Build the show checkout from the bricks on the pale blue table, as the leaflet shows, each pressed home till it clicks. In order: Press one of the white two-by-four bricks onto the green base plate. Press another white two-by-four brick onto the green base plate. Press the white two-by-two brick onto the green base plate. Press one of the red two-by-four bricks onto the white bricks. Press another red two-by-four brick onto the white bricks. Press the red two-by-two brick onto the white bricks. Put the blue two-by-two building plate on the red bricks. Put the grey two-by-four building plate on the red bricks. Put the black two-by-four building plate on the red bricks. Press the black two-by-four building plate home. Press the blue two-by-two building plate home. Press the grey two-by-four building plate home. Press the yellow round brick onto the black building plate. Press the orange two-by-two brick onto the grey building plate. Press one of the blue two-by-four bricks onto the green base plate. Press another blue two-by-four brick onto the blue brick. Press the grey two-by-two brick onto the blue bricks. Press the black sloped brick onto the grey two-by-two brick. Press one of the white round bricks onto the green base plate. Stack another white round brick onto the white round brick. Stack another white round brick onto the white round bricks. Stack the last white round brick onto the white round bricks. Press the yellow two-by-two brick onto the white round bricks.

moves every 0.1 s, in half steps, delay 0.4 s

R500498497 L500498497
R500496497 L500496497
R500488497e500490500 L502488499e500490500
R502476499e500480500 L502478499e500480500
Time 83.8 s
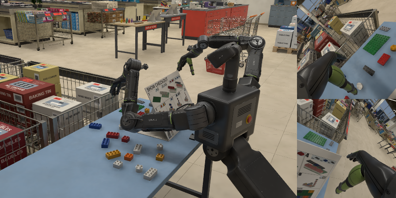C522 R561627702500600500431500573096t515488623i521606624m504606625r487607622l472604602e653579670 L467647640500600499569499428096t515512623i521394624m504394625r487393622l472396602e484656574

R502466499e500468500 L502468499e500470500
R500460497e500462500 L500460497e500462500
R500452497e500458500 L500450497e500456503
R500448497e499458498 L500446497e500452503
R502452499e499458498 L502452499e500456503
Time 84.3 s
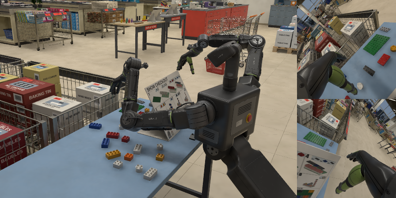C522 R561624702500600500431500573096t515488623i521606624m504606625r487607622l472604602e653575670 L468644640500600499569499428096t515512623i521394624m504394625r487393622l472396602e483652574

R502458499e500460500 L502460499e500460500
R500458497e498460501 L502460499e500460500
R500456497e498460501 L500456497e500460500
R502458499e498460501 L500458497e500460500
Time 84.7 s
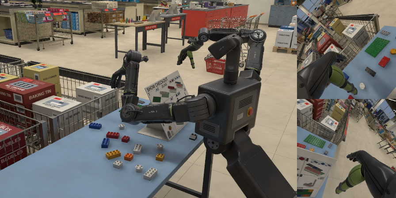C522 R561613702500600500431500573096t515488623i521606624m504606625r487607622l472604602e653566670 L468633640500600499569499428096t515512623i521394624m504394625r487393622l472396602e483642574

R502456499e500458500 L500456497e500460500
R500454497e498458501 L500456497e500458500
R500456497e498458501 L500456497e500458500
R500458497e498458501 L500456497e500458500
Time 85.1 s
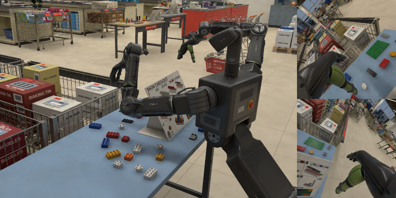C522 R561605702500600500431500573096t515488623i521606624m504606625r487607622l472604602e653557670 L468625640500600499569499428096t515512623i521394624m504394625r487393622l472396602e483634574

R500458497e500458500 L502458499e500460500
R500456497e500458500 L502456499e500458500
R503454498e500458500 L500456497e500458500
R502454499e498458501 L500454497e500458500
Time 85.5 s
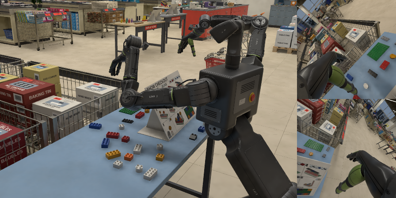C522 R561596702500600500431500573096t515488623i521606624m504606625r487607622l472604602e653548670 L467616640500600499569499428096t515512623i521394624m504394625r487393622l472396602e483625574

R500456497e498458501 L500458497e500460500
R500458497e498458501 L502458499e500460500
R500458497e498458501 L500458497e500460500
R500456497e498458501 L500454497e500458500
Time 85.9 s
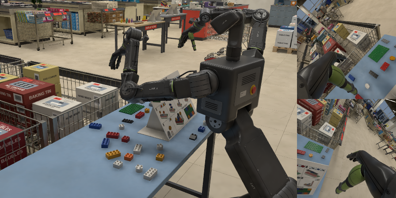C522 R561586702500600500431500573096t515488623i521606624m504606625r487607622l472604602e654539670 L467606640500600499569499428096t515512623i521394624m504394625r487393622l472396602e483615574

R502456496e498458501 L502456496e500458500
R502456496e498458501 L503456498e500458500
R502460499e498458501 L500460497e502462499
R502468499e498460504 L500468497e502468496
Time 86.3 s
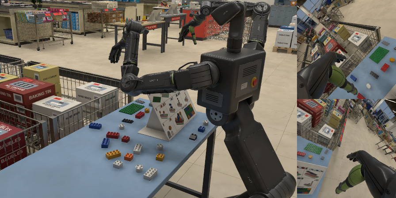C522 R561577702500600500431500573096t515488623i521606624m504606625r487607622l472604602e653530670 L467597640500600499569499428096t515512623i521394624m504394625r487393622l472396602e483606574

R500478497e498472504 L502480499e500478497
Re498486501 L502488499
R502496496
hold
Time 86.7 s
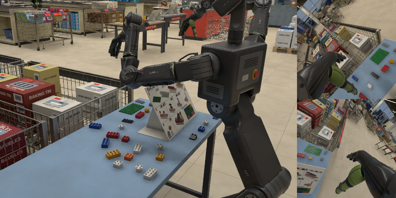C522 R561569702500600500431500573096t515488623i521606624m504606625r487607622l472604602e654521670 L467589640500600499569499428096t515512623i521394624m504394625r487393622l472396602e484598574

hold
hold
hold
L500498497
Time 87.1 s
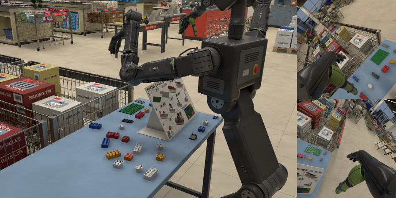C522 R561568702500600500431500573096t515488623i521606624m504606625r487607622l472604602e654519670 L468588640500600499569499428096t515512623i521394624m504394625r487393622l472396602e484597574

Li501500500r500513502l500503502
Li502500500m501500500r501546492l502524507
Li502500500m502500500r502561468l506556494
Lr502548450l507560465
Lr502520459l504536454
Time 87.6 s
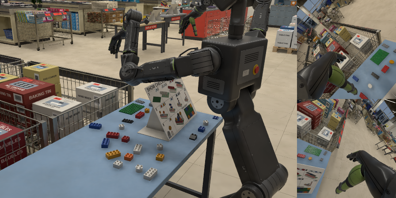C522 R561568702500600500431500573096t515488623i521606624m504606625r487607622l472604602e654519670 L467588640500600499569499428096t515512623i521394624m504394625r487396622l472396603e484597574

Ll501508468
Ll500499486
Lt500498501i500503501m500502500r500500494
L505512484500504500500t500488501i500508501m500512500l501500497e493508478
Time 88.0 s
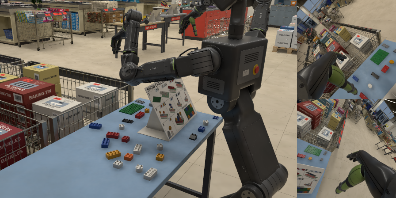C522 R561568702500600500431500573096t515488623i521606624m504606625r487607622l472604602e654519670 L468588640500600499569499428096t515512623i523394624m506394625r490460573l478462568e484597574

L510536467500512500500t500489501e483520442
L514562446500518500500t500494500i501505500m500505500e477530404
L519580430502524499500t500498500i501504500m500503500e485546383
L523590419502528499500t500495501m500503500
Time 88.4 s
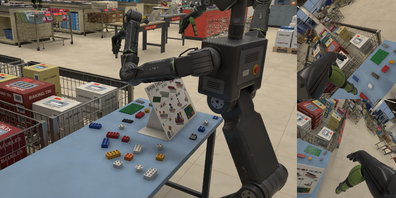C522 R561568702500600500431500573096t515488623i521606624m504606625r487607622l472604602e654519670 L468589639500600499568499427095t515508624i523398625m506398625r490460567l479461560e483598572

L525594418500530500500t500499500i500501500m500501500
L526596419499528498500i500501500m501500500
L526594422499528498500
L526596422500528500500
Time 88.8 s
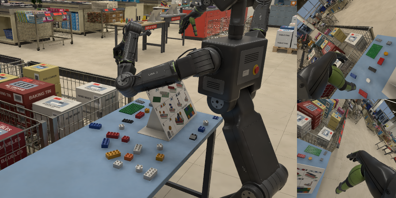C522 R561568702500600500431500573096t515488623i521606624m504606625r487607622l472604602e654520670 L472605626499600500555500417080t515500624i524405625m506406625r490460566l479461560e480607549

L526594422500528500500
L527594421499528498500
L524594420499528498500e557488388
L523596422500528500500e561484402
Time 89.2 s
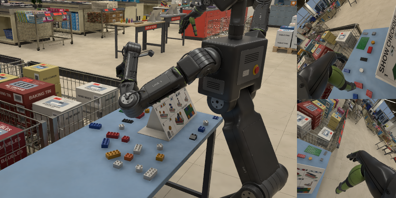C522 R561568702500600500431500573096t515488623i521606624m504606625r487607622l472604602e654520670 L477626610499600499536500407080t515500624i524406625m507406625r490460566l479461560e488616521

L526596422500528500500e562482414
L528596422499528498500e560484431
L527596424499530498500e557492446
L525592428500528500500
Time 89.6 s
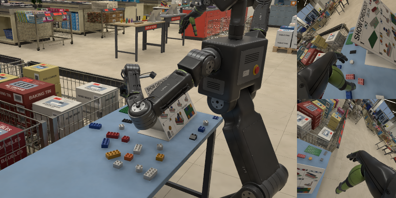C522 R561567702500600500431500573096t515488623i521606624m504606625r487607622l472604602e654520670 L483649591499600500513500401080t515500624i524406625m507406625r490460566l479461560e500614496

L525586430498526501500
L520570441498522501500
L514552456500516500500
L510530474
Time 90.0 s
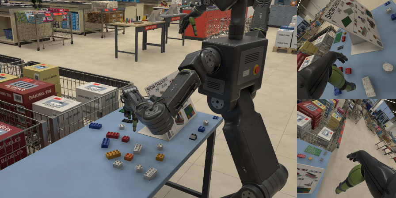C522 R561568702500600500431500573096t515488623i521606624m504606625r487607622l472604602e653520670 L489670575500600500493500400080t515500624i524406625m507406625r490460566l479461560e513612483

L505510491
L502500499498502501500
hold
hold
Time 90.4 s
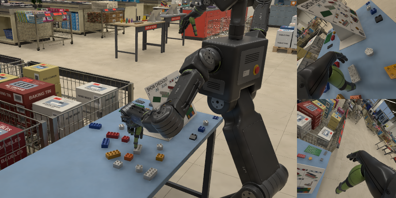C522 R561567702500600500431500573096t515488623i521606624m504606625r487607622l472604602e653520670 L491679567500600500483500401080t515500624i524406625m507406625r490460566l479461560e519611480

L503506500
L502516503
L501524502
L501526502
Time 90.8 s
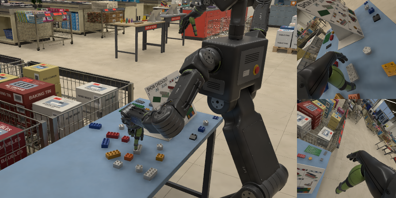C522 R561567702500600500431500573096t515488623i521606624m504606625r487607622l472604602e653520670 L491680567499600500482499402080t515500624i524406625m507406625r490460566l479461560e519611480

L500516500500500500500
L503506500
hold
L502498499
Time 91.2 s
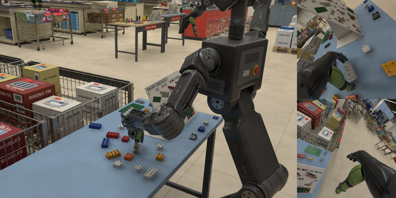C522 R561567702500600500431500573096t515488623i521606624m504606625r487607622l472604602e653520670 L491685568499600499482499402080t515500624i524406625m507406625r490460566l479461560e519614481

Lt500497500i500502500m499502500
Lt500487500i500512500m499512500
L500500500m500512500
L500502500t500488500i500511500m500512500
Lt500496500i499501500m500501500
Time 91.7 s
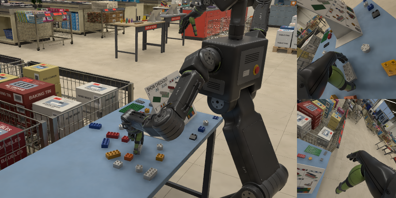C522 R561567702500600500431500573096t515488623i521606624m504606625r487607622l472604602e653520670 L491686567499600499482499402079t515500624i524407625m507406625r490460566l479461560e519614482

Lt501482499i499507500m500507499r500499498l500500498
L502498499t502468495i499513499m500513497r500500497l500500497
L500478500t502464492i499516498m500516496r500500497l501500497
L494452502t502463491i498520497m499519495r500500497l501499497
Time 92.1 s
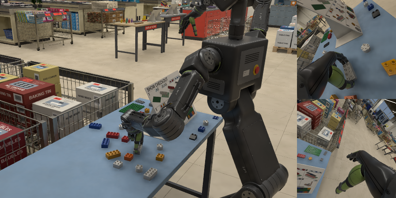C522 R561567702500600500431500573096t515488623i521606624m504606625r487607622l472604602e653520670 L491686568499600499482499402061t515492624i524416626m506416626r490460566l479461560e519615482

L459442506500494500500r500500497
L417450514500484500500r500500497l500500498
L386458520500476500500r500500497l500500498
L379462520500474500500
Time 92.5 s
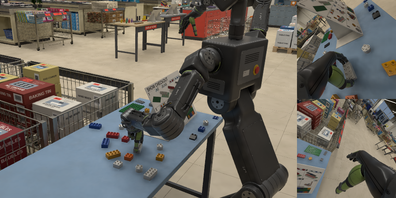C522 R561567702500600500431500573096t515488623i521606624m504606625r487607622l472604602e653520670 L490681568499600500482499402058t515489624i524416625m506416625r490460563l479461556e518612481

L379462520500474500500r500499497l500499498
L382462521500472500500
L385466521501472502500
L391474519500474503500r500499499l500499499
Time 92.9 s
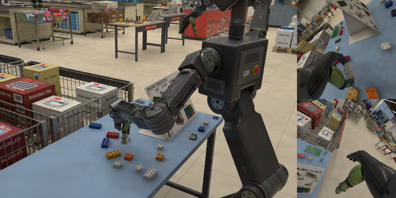C522 R561567702500600500431500573096t515488623i521606624m504606625r487607622l472604602e653520670 L469672571500600499497499400058t515489624i523417625m506416625r490460559l479460553e508611486

L419496512500480503500
L455522507500484503500
L484528502r499499499
L498510501501496502500
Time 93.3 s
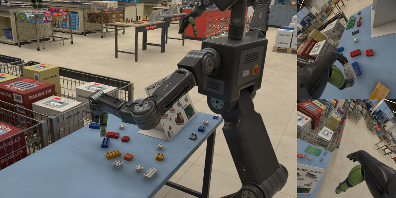C522 R561568702500600500431500573096t515488623i521606624m504606625r487607622l472604602e653520670 L443666575500600499517499402058t515489624i523417625m506416625r490459557l478459552e498612498

hold
hold
L502498499
hold
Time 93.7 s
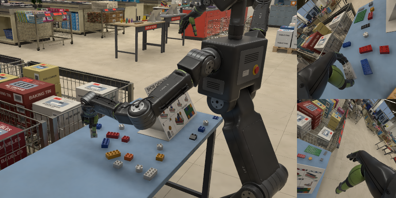C522 R561567702500600500431500573096t515488623i521606624m504606625r487607622l472604602e654520670 L437670576500600499525499403058t515489624i523417625m506416625r490458556l478459551e497615503

B500500499
B499501492
B497503482
B495505470
B493507459
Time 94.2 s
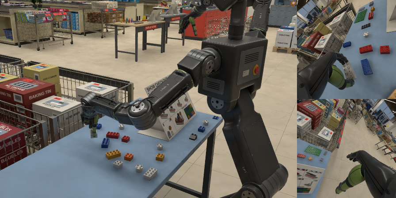C522 R561568702500600500431500573096t515488623i521606624m504606625r487607622l472604602e654520670 L437670576500600499525500403058t515489624i523417625m506416625r490458556l478459551e497615503

B492508449
B491510440
B490511433
B489512427
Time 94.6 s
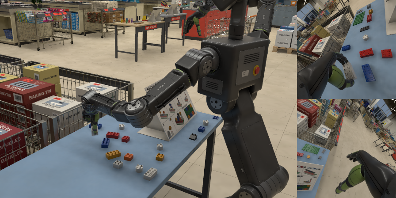C522 R571568702500600500438500578096t515488623i521606624m504606625r487607622l472604602e662520663 L438670587500600500517500401058t515489624i523417625m506416625r490458556l478459551e491615508

B489513423
B489513421
B488513422
B488513423
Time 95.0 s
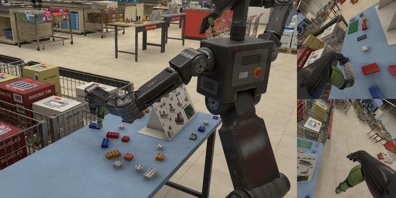C522 R597568699500600500454500589096t515488623i521606624m504606625r487607622l472604602e677520643 L443670612500600500497500400058t515489624i523417625m506416625r490458556l478459551e480615525

B489513425
B490512430
B490510437
B491509445
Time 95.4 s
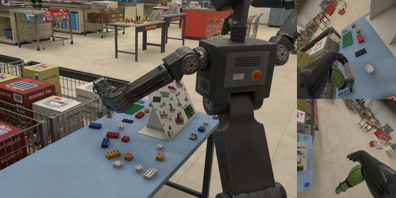C522 R626568688500600500476500597096t515488623i521606624m504606625r487607622l472604602e691520615 L456670640500600500474499403058t515489624i523417625m506416625r490458556l478459551e471615546

B493507454
B495506465
B497504476
B498502488
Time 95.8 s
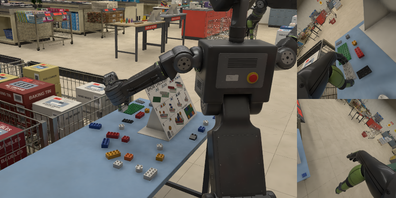C522 R646567675500600500495500600096t515488623i521606624m504606625r487607622l472604602e696520591 L470670660500600500456499410058t515489624i523417625m506416625r490458556l478459551e468615565

hold
hold
hold
Lt501463491i500519498m500519496r500499499
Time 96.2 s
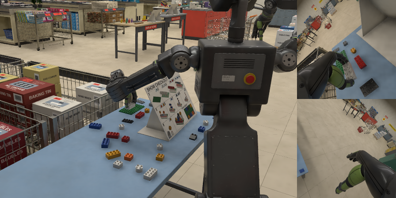C522 R654567668500600500503500600096t515488623i521606624m504606625r487607622l472604602e697520580 L477670667499600500449500414058t515489624i523417625m506416625r490458556l478459551e468615573

hold
hold
hold
Le487478503
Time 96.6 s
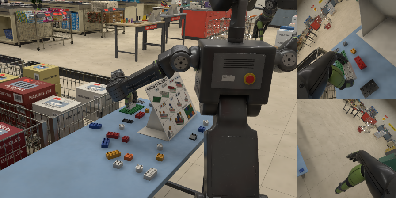C522 R654568669500600500503500600096t515488623i521606624m504606625r487607622l472604602e697520580 L477670667499600500449500414058t514489624i524417625m506416625r490458556l478459551e468615573

Le478458504
L502496499e476452506
Lt504464491e481456507
Le485460509
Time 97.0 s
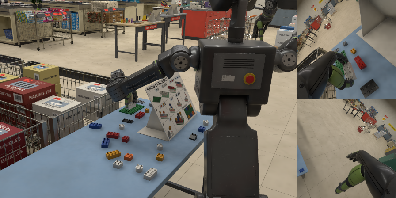C522 R654568669500600500503500600096t515488623i521606624m504606625r487607622l472604602e697520580 L477670667499600500449500414058t513489624i525417626m506416625r490457556l478459551e467614573

Le487462510
Le489464509
Le491466507
Le493472511
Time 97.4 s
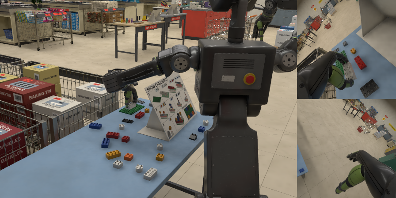C522 R654567669500600500503500600096t515488623i521606624m504606625r487607622l472604602e697520580 L477670667499600500449499414058t514489624i525417626m506416625r490457556l478459551e462604574

Lt505463491i498519497e495476509
Le496480508
hold
hold
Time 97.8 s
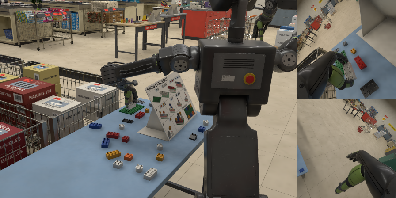C522 R654568669500600500503500600096t515488623i521606624m504606625r487607622l472604602e697520580 L477670667499600500449499414058t514489624i525417626m506416625r490457556l478459551e460597576

hold
L503506523
L505518552
L509530574
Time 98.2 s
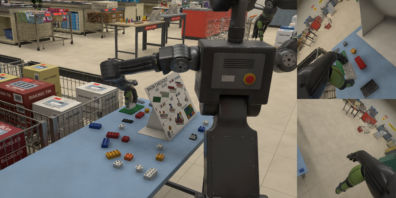C522 R654567669500600500503500600096t515488623i521606624m504606625r487607622l472604602e697520580 L477670667499600500449500414058t516489624i524417625m506417625r490457556l478459551e460594577

L507536578
L506540554501502502500
L506540524
L502524503501500502500
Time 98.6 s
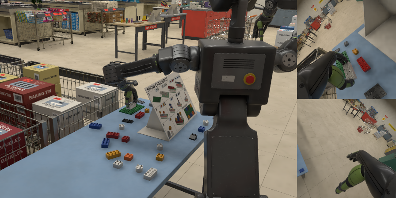C522 R654567668500600500503500600096t515488623i521606624m504606625r487607622l472604602e697520581 L478674677500600500449500414058t516489624i524417625m506417625r490457556l478459551e465602586

hold
hold
hold
hold
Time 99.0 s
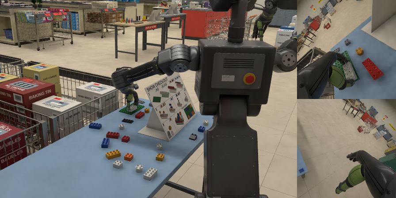C522 R654568669500600500503500600096t515488623i521606624m504606625r487607622l472604602e697520580 L479682685500600499448499414058t516489624i524417625m506417625r490457556l478459551e472609594

hold
L502494499
hold
L502494499
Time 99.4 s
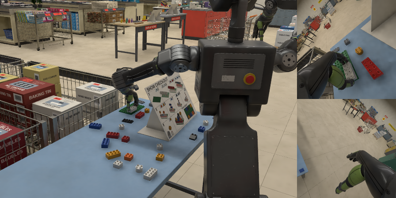C522 R654568669500600500503500600096t515488623i521606624m504606625r487607622l472604602e697520580 L479682685499600500449499414058t516489624i524417625m506417625r490457556l478459551e472609594

hold
hold
hold
L502498496
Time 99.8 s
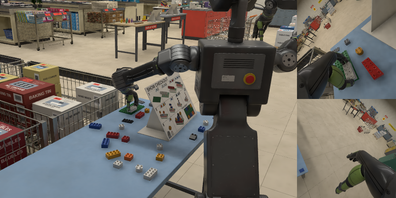C522 R654567668500600500503500600096t515488623i521606624m504606625r487607622l472604602e697520580 L479682685499600500449499414058t516489624i524417625m506417625r490457556l478459551e472609594

L502500496501502502500t502463491
L502502496
hold
hold
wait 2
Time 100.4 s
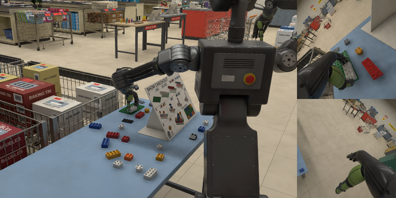C522 R654567669500600500503500600096t515488623i521606624m504606625r487607622l472604602e697520580 L479682685499600500448500415058t516489624i524417625m506417625r490457556l478459551e471609594

L500498497
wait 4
L502500499499498498500
L502502499
L502502499
L502502499
L500504497
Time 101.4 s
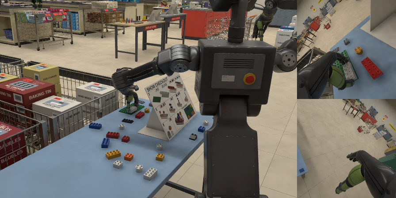C522 R654567669500600500503500600096t515488623i521606624m504606625r487607622l472604602e697520580 L479682684499600500448499415058t516489624i524417625m506417625r490457556l478459551e472610594

L502508496
L501516494498500501500
L499524493497500502500
L500530490495502504500
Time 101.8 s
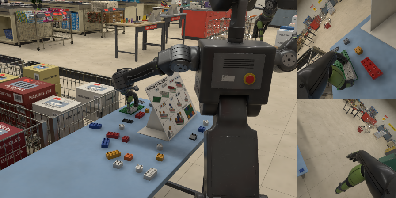C522 R654567669500600500503500600096t515488623i521606624m504606625r487607622l472604602e697520580 L479683685500600500449499414058t516489624i524417625m506417625r490457556l478459551e472610594

L499530488498502501500
L499524488503500498500
L498514491
L499502496496502501500e498492504
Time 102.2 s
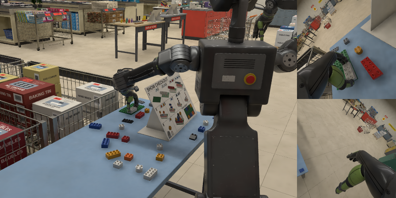C522 R655567668500600500503500600096t515488623i521606624m504606625r487607622l472604602e697520581 L479685685498600500449499414058t515489624i524417625m506417625r490457556l478459551e473611595

L500500497
hold
hold
hold
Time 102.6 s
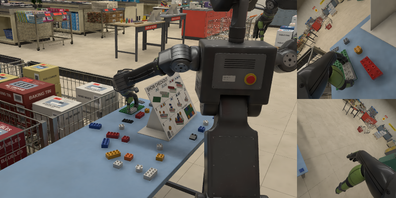C522 R655568668500600500503500600096t515488623i521606624m504606625r487607622l472604602e697520581 L479685684500600501449501414058t515489624i524417625m506417625r490457556l478459551e472611595

L499498496
L499494496
L500490497
L502482496
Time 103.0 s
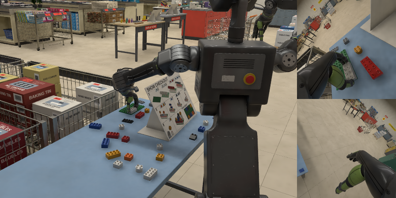C522 R654567669500600500503500600096t515488623i521606624m504606625r487607622l472604602e697520580 L479684685499600500448500414058t515489624i524417625m506417625r490457556l478459551e472610595

L499466488
L492456473500498500500
L477464437500494500500
L463478403500488500500
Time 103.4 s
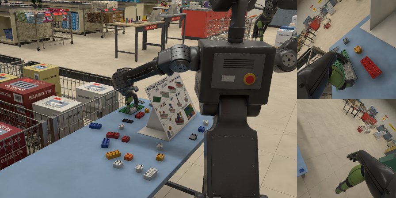C522 R654568669500600500503500600096t515488623i521606624m504606625r487607622l472604602e697520580 L479684684499600500448499414058t516489624i524417625m506417625r490457556l478459551e471609594

L456486385500486500500t502463492i498518498m500518496
L458488383500486500500
L462490395500488500500
L463490407499490498500
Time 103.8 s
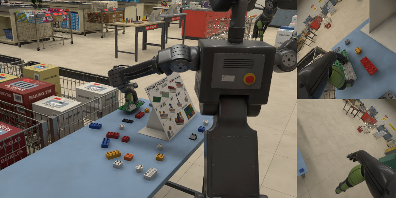C522 R654568669500600500503500600096t515488623i521606624m504606625r487607622l472604602e697520580 L474676672499600499452499412058t515489624i524417625m506417625r490457556l478459551e463600581

L468492416499490498500
L469494420500490500500
L470492422500490500500e499444473
L472492428500492500500e499470460
